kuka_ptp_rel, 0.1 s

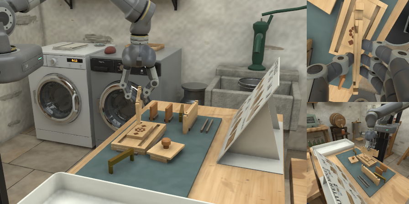R joints -60 64 -76 119 47 82 105, 513 29 169, -4 2 -100, -100 0 4, 6, tips 0 -17 175, 30 12 178, 0 12 178, -30 12 178. Torso joints 863. Base. Camera 570 -1037 502, 0 95 -32, 100 0 -1

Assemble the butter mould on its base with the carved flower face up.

PTP_REL {A1 -0.48, A2 1.59, A3 -0.19, A4 1.57, A5 1.58, A6 0.54, A7 3.89}
GRIP(0.0)
